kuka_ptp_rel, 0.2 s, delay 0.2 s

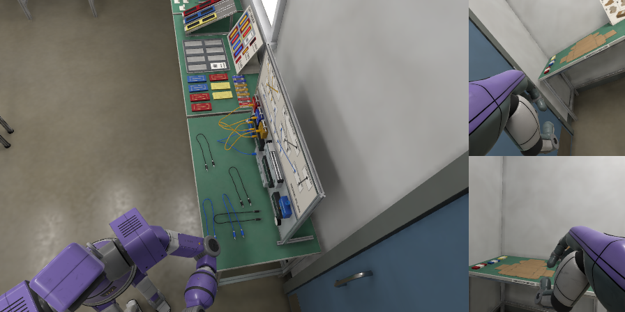R joints 16 59 -12 123 0 -40 93, 521 -285 309, 71 33 -62, 69 -44 57, 9, tips 18 30 106, 18 64 108, 6 44 74, -10 40 66. L joints 35 40 -30 128 15 -76 41, 484 162 239, 35 -3 -94, -93 9 -35, 11, tips 17 -29 107, 18 -65 108, 7 -44 74, -10 -41 66. Torso joints 525. Base. Camera 400 178 1576, -35 39 -85, 64 76 8

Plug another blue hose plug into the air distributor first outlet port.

R: PTP_REL {A1 -0.35, A2 0.09, A3 0.28, A4 0.38, A5 -0.13, A6 -0.15, A7 0.13}
L: PTP_REL {A1 -0.21, A2 0.18, A3 0.13, A4 0.35, A5 0.00, A6 -0.04, A7 0.11}
SET_base({forward 35.9, left -22.8, turn_left 7.39})
